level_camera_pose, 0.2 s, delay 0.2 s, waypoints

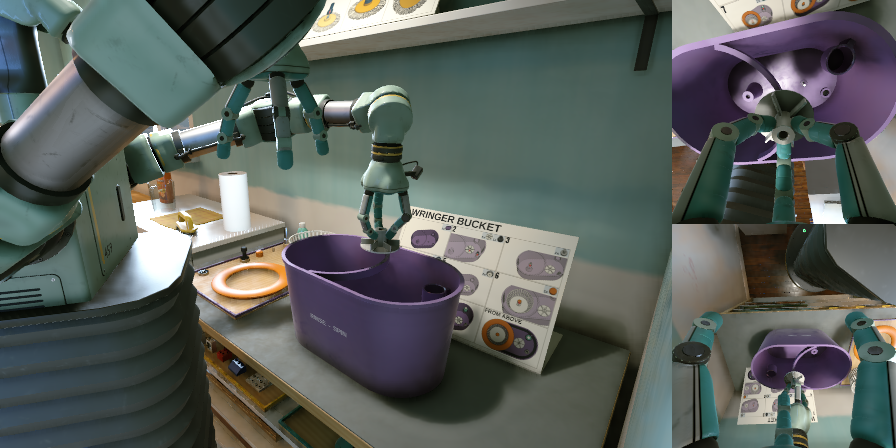R -79 53 509, 0 100 0, -25 0 97, 142, tips 0 -82 147, 71 41 147, -71 41 147. L 91 243 732, -3 100 6, 90 6 -42, 20, tips 0 18 145, 16 -9 145, -16 -9 145. Base. Camera 1332, 0 29 96, 100 1 0
R480513377500600500475500597142t500500500i500500500m500500500 L523561433497600506590506458020t500500500i500500500m500500500 B500500500

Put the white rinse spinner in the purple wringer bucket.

L530564420497600505595505469005t500491496i489506494m511506494
